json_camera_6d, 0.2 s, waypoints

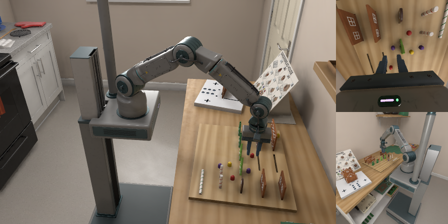R 357 169 1285, 1 83 55, -98 -9 17, 26. Base. Camera 984, -1 -84 -55
{"arm": {"position": [0.357, 0.169, 1.285], "rotation": [-0.189, 0.543, -0.818, -0.982, -0.092, 0.166], "gripper": 0.026}, "base": [0.000, 0.000, 0.000]}

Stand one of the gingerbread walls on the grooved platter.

{"arm": {"position": [0.351, 0.200, 1.252], "rotation": [-0.260, 0.528, -0.808, -0.966, -0.132, 0.224], "gripper": 0.026}, "base": [0.000, 0.000, -0.001]}
